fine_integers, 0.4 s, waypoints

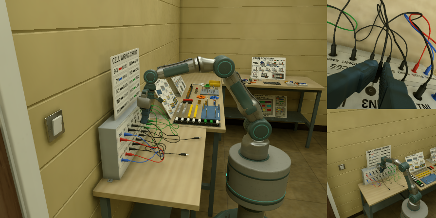R 625 233 201, 11 19 -98, -14 97 18, 8. Base. Camera 125 1365 716, 30 -89 -34, -95 -32 0
62461,23282,20104,-2038,29989,2812,834,0,0,0

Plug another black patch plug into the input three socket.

63808,23506,20029,-2272,29881,2801,466,58,-1,-2
